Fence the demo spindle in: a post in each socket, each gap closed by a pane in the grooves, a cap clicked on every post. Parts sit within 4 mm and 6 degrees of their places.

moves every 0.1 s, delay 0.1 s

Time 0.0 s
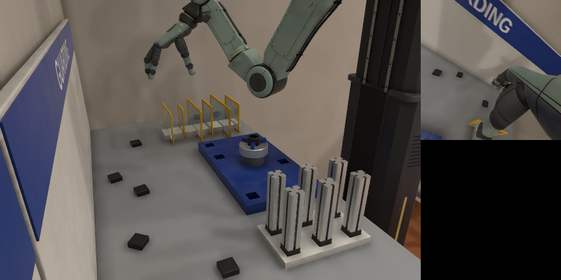C524 R464557528500600500403500477115t519487648i527625649m505626650r484626645e539558498

hold
R500497500
R500490500e500491500
R500482500e500482500
R500477500e500478500
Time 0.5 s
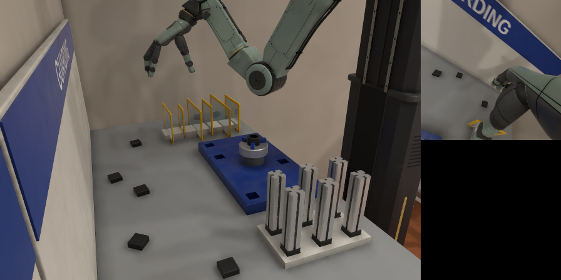C524 R463553528500600500403500477115t519487648i527625649m505626650r484626645e539554499

R501477499e499478501
R500479499e500480500
R500485500e502482498
Re502490498
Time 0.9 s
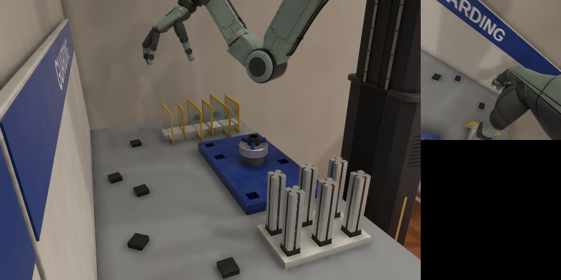C524 R463544528500600500403500477115t519487648i527625649m505626650r484626645e539545498

hold
R500500500
hold
hold
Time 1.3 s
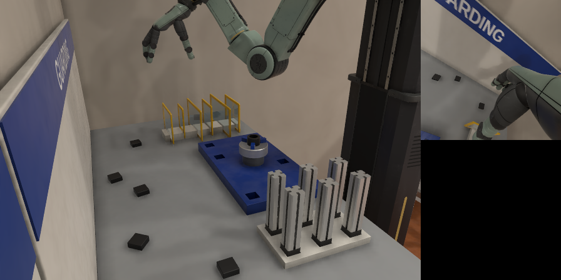C524 R464544528500600500403500477115t519487648i527625649m505626650r484626645e539545498

B499500500
B492500500
B479500500
B465500500
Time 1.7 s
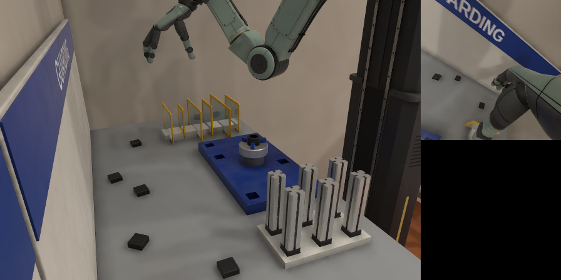C524 R466544528501600500403501477115t519487648i527625649m505626650r484626645e543545499

B456500500
R506497501 B454500500
B458500500
B467500500
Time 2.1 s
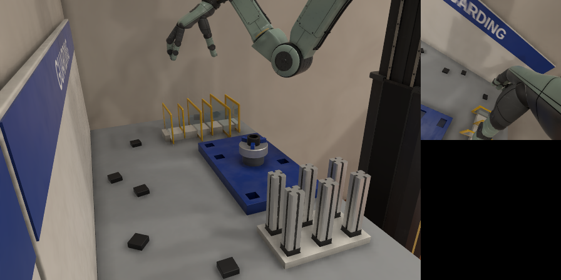C524 R488543533500600500403500477115t519487648i527625649m505626650r484626645e562545504

B481500500
hold
hold
hold
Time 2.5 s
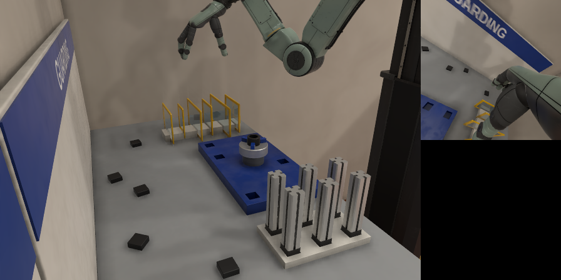C524 R491544534500600500403500477115t519487648i527625649m505626650r484626645e567545505

hold
hold
hold
hold
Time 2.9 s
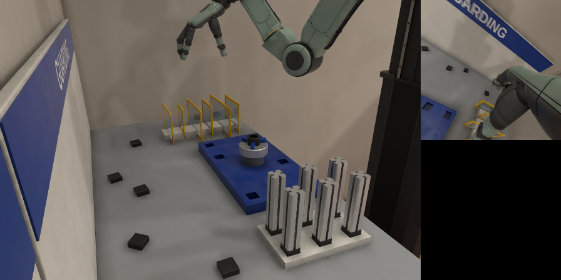C524 R491543534500600500403500477115t519487648i527625649m505626650r484626645e567545505

hold
hold
hold
hold
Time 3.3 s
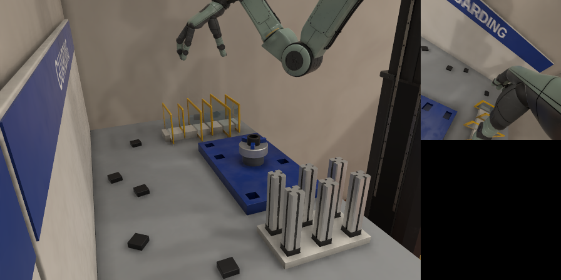C524 R491544534500600500403500477115t519487648i527625649m505626650r484626645e566545505

R501500501 B500500501
R500500502 B499500502
B499500503
R500500501500501500500 B499500504
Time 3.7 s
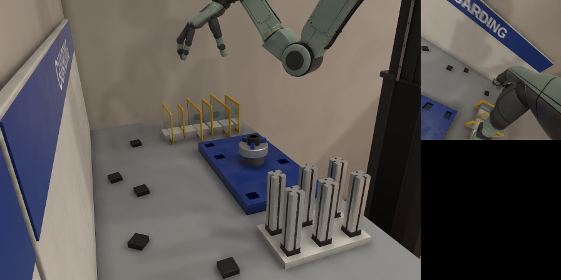C524 R491544534500600500403500477115t519487648i527625649m505626650r484626645e567545505

R500500502 B499500505
R500500503 B499500506
R501499504500501500500 B499500507
R501500504 B498500508
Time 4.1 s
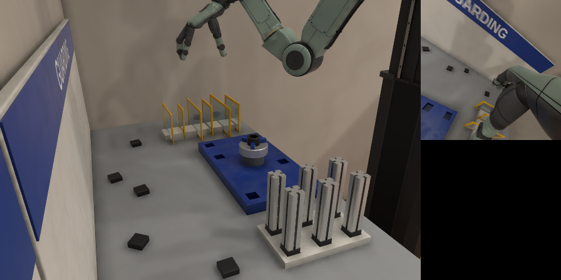C524 R491544533500600500403500476115t519487648i527625649m505626650r484626645e567544504

R501500505500501500500 B498500509
R501500507500502500500 B498500510
R501500507500502500500 B498500511
R501500508500502500500 B497500512
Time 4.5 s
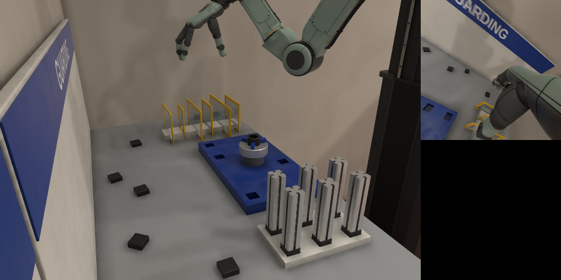C524 R490544532500600500403500476115t519487648i527625649m505626650r484626645e567544504

R501499509500502500500 B497500512
R502499510500502500500 B497500513
R502500511501503500500 B497500514
R502500511501503500500 B497500515
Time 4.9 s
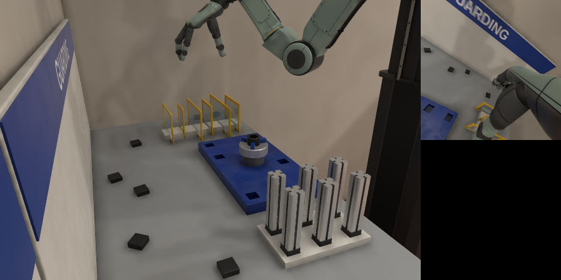C524 R490544532500600500403500475115t519487648i527625649m505626650r484626645e567544504

R502500511500503500500 B497500516
R502500512500503500500 B496500516
R502500513500503500500 B496500517
R503499514500503500500 B496500518
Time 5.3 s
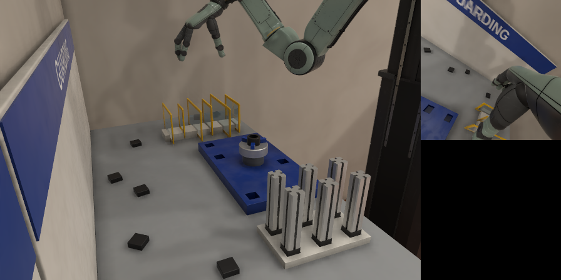C524 R490544531500600500403500475115t519487648i527625649m505626650r484626645e568543503

R503500514500503500500 B496500519
R503500515500503500500 B496500519
R503500515501504500500 B496500520
R503500516501504500500 B495500520
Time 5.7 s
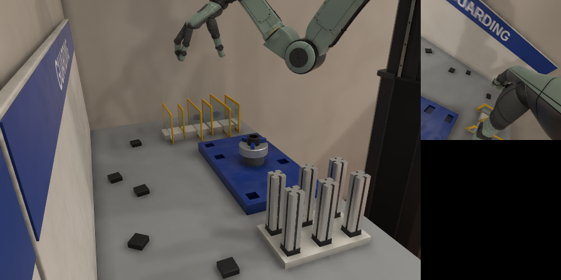C524 R489544530500600500403500474115t519487648i527625649m505626650r484626645e569542503

R503500517500504500500 B495500521
R504499518500504500500 B495500522
R504499517500504500500 B495500522
R503500518500504500500 B495500522
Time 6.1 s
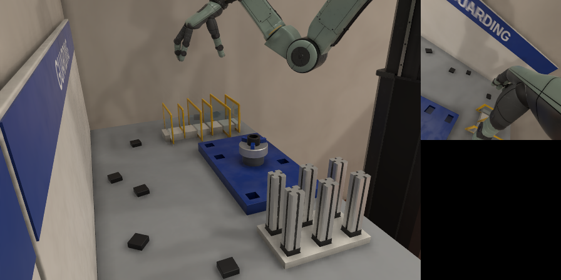C524 R489543529500600500403500474115t519487648i527625649m505626650r484626645e570542503

R503500519501504500500 B495500523
R504500519501505500500 B495500523
R504500519500505500500 B495500523
R504500520500505500500 B495500524
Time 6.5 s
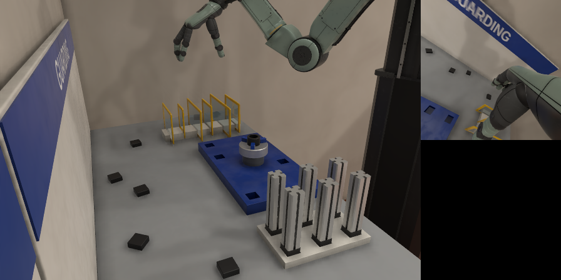C524 R489544529500600500403500474115t519487648i527625649m505626650r484626645e571541503

R504500520500505500500 B495500524
R504500520500504500500 B494500524
R504500520501504500500 B494500525
R504500520501505500500 B495500525
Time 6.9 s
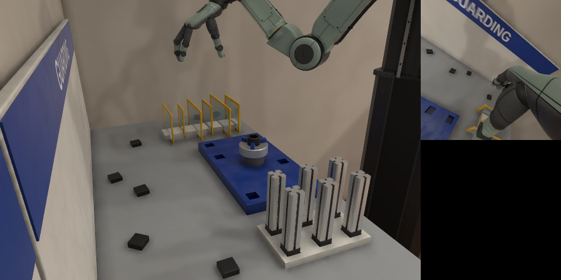C524 R489544529500600500404500473115t519487648i527625649m505626650r484626645e572540503

R504499520500505500500 B495500524
R504500521500505500500 B494500525
R504500522500505500500 B494500525
R504500521500505500500 B495500525
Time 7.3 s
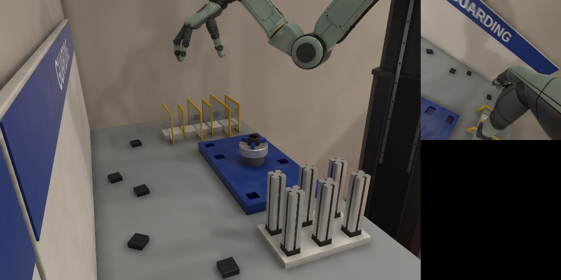C524 R489544528500600499404500473115t519487648i527625649m505626650r484626645e573539504

R504500521501505500500 B495500524
R504500521501505500500 B494500524
R504499521500505500500 B494500525
R505499521500505500500 B495500525
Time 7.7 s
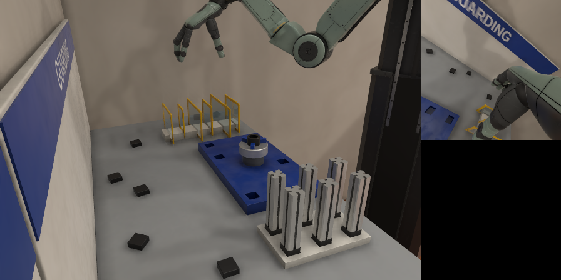C524 R489544528500600500404500473115t519487648i527625649m505626650r484626645e574538504

R505500521501505500500 B495500524
R504500521501505500500 B495500523
R504500521500505500500 B495500523
R504500520500504500500 B495500523
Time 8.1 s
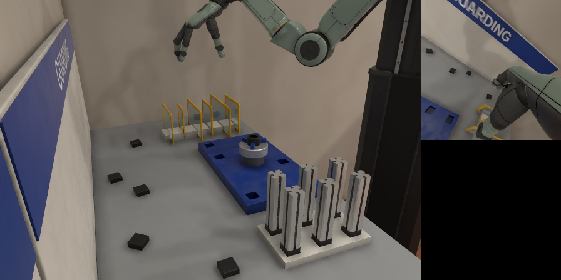C524 R489544528500600500403500474115t519487648i527625649m505626650r484626645e575537505

R504500520500504500500 B495500523
R504500520500505501500 B495500522
R504500520501505501500 B495500521
R504500519501504500500 B495500521
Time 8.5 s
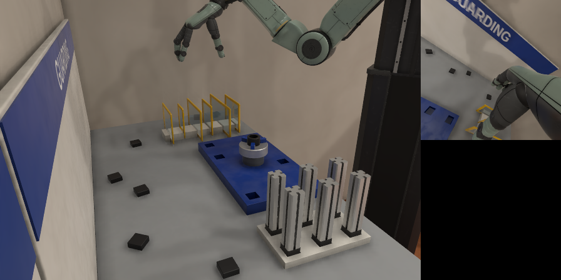C524 R489544529500600500403500474115t519487648i527625649m505626650r484626645e577537505

R504499518500504500500 B495500521
R504499518500504500500 B496500520
R504500518500504500500 B496500519
R503500517500504500500 B496500518
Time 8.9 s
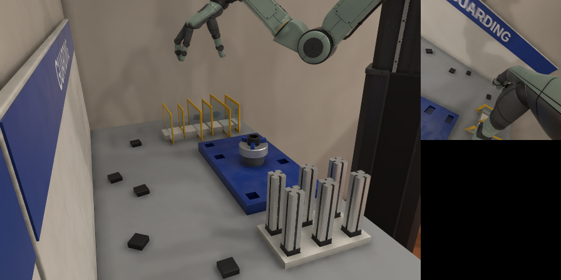C524 R490544529500600500403500474115t519487648i527625649m505626650r484626645e578536506

R503500516500504500500 B496500518
R504500516501504500500 B496500517
R504500516501504500500 B496500517
R503500515500504500500 B496500516
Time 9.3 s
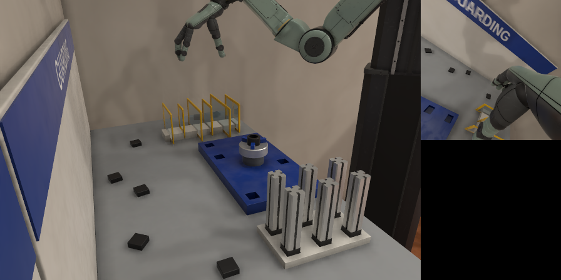C524 R490544530500600500403500475115t519487648i527625649m505626650r484626645e579535507

R503500514500503500500 B497500515
R503500514500503500500 B497500514
R503500513500503500500 B497500513
R503500513500503500500 B497500513
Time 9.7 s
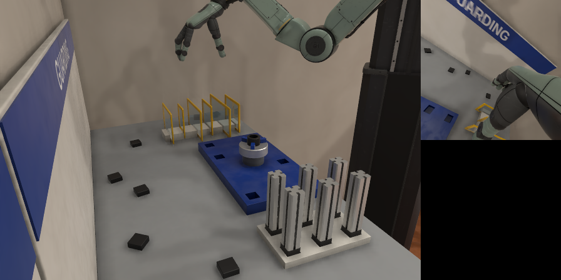C524 R490544530500600500403500475115t519487648i527625649m505626650r484626645e579535507

R503499513500503500500 B497500512
R502499511 B498500511
R502500510501502500500 B498500509
R502500510501503500500 B498500508
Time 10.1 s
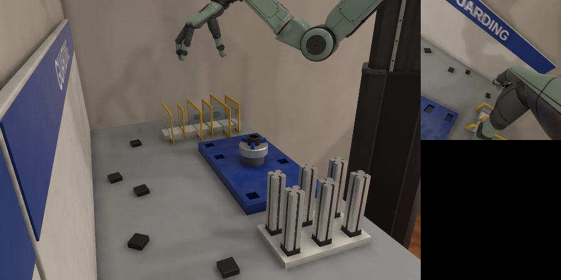C524 R490544531500600500403500475115t519487648i527625649m505626650r484626645e580534508

R502500509 B498500508
R502499508500501500500 B498500507
R502499507500502500500 B499500506
R502500506 B499500505
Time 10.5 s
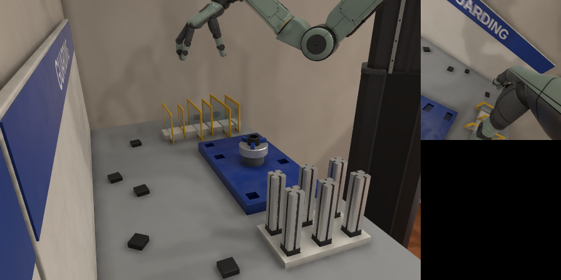C524 R491543533500600500403500476115t519487648i527625649m505626650r484626645e581534509

R501500505500501500500 B499500504
R501500504500501500500 B499500503
R501500504500501500500
R501500503 B500500501
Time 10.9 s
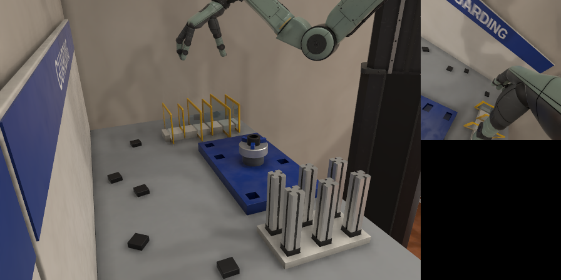C524 R491544533500600500403500477115t519487648i527625649m505626650r484626645e581534510

hold
R501500500 B500500499
R500500499 B500500498
R500500498 B499500496
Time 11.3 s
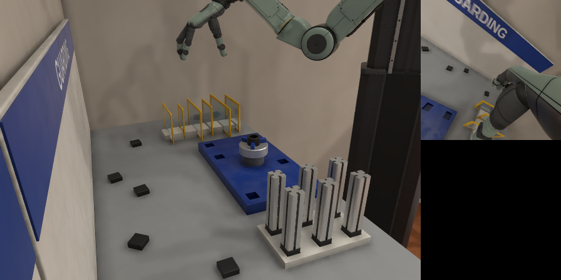C524 R491544534500600500403500477115t519487648i527625649m505626650r484626645e581534510

R499500497 B499500495
R499500497 B499500494
R499500495500499500500 B499500494
R498500492 B498500493
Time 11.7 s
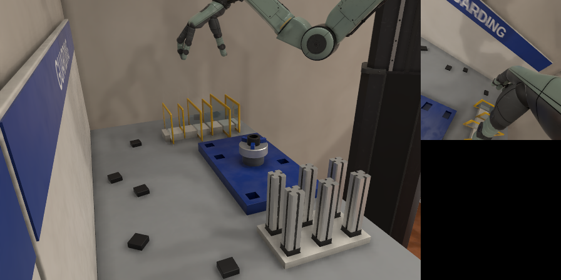C524 R491544535500600500402500478115t519487648i527625649m505626650r484626645e581534511

R498500491500499500500 B498500492
R498499491500498500500 B498500491
R497499490500498500500 B498500490
R496500488500498500500 B498500489
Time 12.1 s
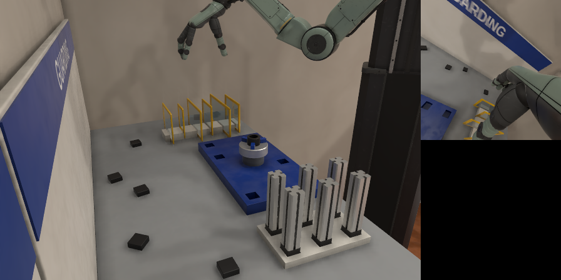C524 R492544536500600500402500478115t519487648i527625649m505626650r484626645e581534511

R496500487500498500500 B497500488
R496500486500498500500 B497500487
R496500485500498500500 B497500487
R496500484500498500500 B497500486
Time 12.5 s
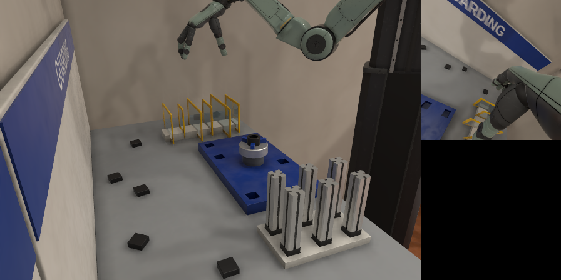C524 R492544537500600500402500479115t519487648i527625649m505626650r484626645e581535512

R495500482500497500500 B497500485
R495500481500497500500 B496500484
R495500480499497500500 B496500483
R494500480499497500500 B496500482
